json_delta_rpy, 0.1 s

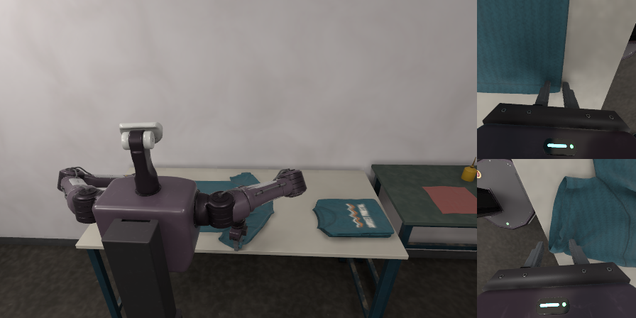R 358 -248 25, 0 0 -100, 97 -25 0, 50. L 453 227 17, 0 0 -100, -100 0 0, 25. Base. Camera -725 -360 1123, 86 8 -50, 8 -100 -3

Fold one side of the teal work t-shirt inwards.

{"right": {"grip": 0.23}, "left": {"grip": 0.16}}
